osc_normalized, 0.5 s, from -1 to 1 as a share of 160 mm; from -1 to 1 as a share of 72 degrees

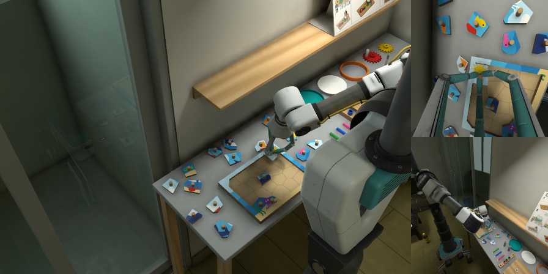R 469 -305 49, 22 -9 -97, -91 35 -24, 7, tips 0 -8 199, 11 6 199, -8 5 199. Base. Camera -224 515 1262, 54 -41 -73, -64 -77 -4

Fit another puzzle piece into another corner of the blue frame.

[0.025, 0.005, -0.017, 0.012, 0.036, -0.007, 1.00, 0.000, 0.000, 0.000, 0.000, 0.000, 0.000, 0.000, 0.000, 0.000, 0.000, 0.000, 0.000]
